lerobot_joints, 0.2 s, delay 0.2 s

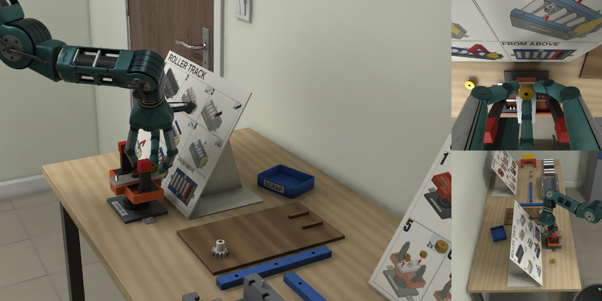R joints 69 32 58 39 -99 79, 307 -398 96, -1 0 -100, -82 -58 1, 28, tips 0 -23 153, 19 11 152, -20 11 152. Torso joints 840. Base. Camera -606 -1254 646, 75 54 -38, 59 -81 1
{"j1.pos": 68.6, "j2.pos": 31.8, "j3.pos": 58.1, "j4.pos": 38.7, "j5.pos": -99.0, "j6.pos": 79.5, "grip.pos": 19, "thumb_x.pos": 0.0, "thumb_y.pos": -22.7, "thumb_z.pos": 152.5, "index_x.pos": 19.3, "index_y.pos": 11.1, "index_z.pos": 152.3, "middle_x.pos": -19.6, "middle_y.pos": 11.3, "middle_z.pos": 152.0, "t1.pos": 839.7, "forward.pos": 0.0, "left.pos": 0.0, "turn_left.pos": 0.0}

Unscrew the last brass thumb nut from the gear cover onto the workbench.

{"j1.pos": 68.5, "j2.pos": 22.7, "j3.pos": 73.5, "j4.pos": 37.2, "j5.pos": -81.3, "j6.pos": 110.6, "grip.pos": 21, "thumb_x.pos": 0.0, "thumb_y.pos": -23.8, "thumb_z.pos": 152.5, "index_x.pos": 20.7, "index_y.pos": 11.8, "index_z.pos": 152.3, "middle_x.pos": -20.1, "middle_y.pos": 11.6, "middle_z.pos": 152.0, "t1.pos": 839.7, "forward.pos": 0.1, "left.pos": 0.0, "turn_left.pos": 0.0}
